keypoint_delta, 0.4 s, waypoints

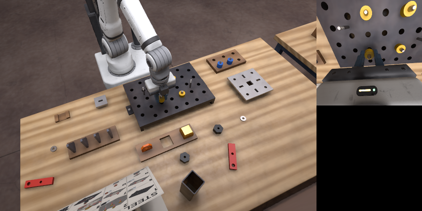R -19 662 478, 0 100 0, 92 0 39, 27. Base. Camera 1522, -4 83 55, 100 5 0

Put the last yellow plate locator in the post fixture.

R502507498522499517473499496
